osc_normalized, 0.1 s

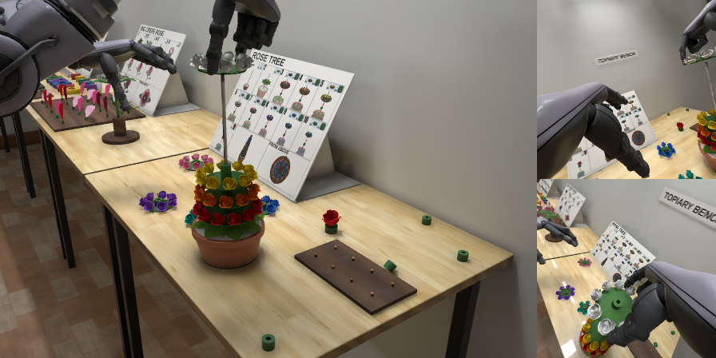R 494 -159 340, -14 19 -97, 87 50 -2, 54, tips 15 0 125, 25 93 126, 5 45 63, -12 43 55, -28 40 51. L 462 115 257, 45 -49 -75, -82 11 -56, 96, tips 15 12 123, 26 -105 124, 5 -106 125, -16 -106 122, -40 -102 103. Base. Camera 123 -820 468, 51 77 -39, 83 -56 0

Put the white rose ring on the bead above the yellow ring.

[0.000, 0.000, -0.010, 0.000, 0.000, 0.000, 0.17, 0.000, 0.000, 0.000, 0.000, 0.000, 0.000, 0.000, 0.000, 0.000, 0.000, 0.000, 0.000, 0.000, 0.000, 0.000, 0.000, 0.000, 0.000, 0.000, 0.000, 0.000, -1.00, 0.000, 0.000, 0.000, 0.000, 0.000, 0.000, 0.000, 0.000, 0.000, 0.000, 0.000, 0.000, 0.000, 0.000, 0.000, 0.000, 0.000, 0.000]
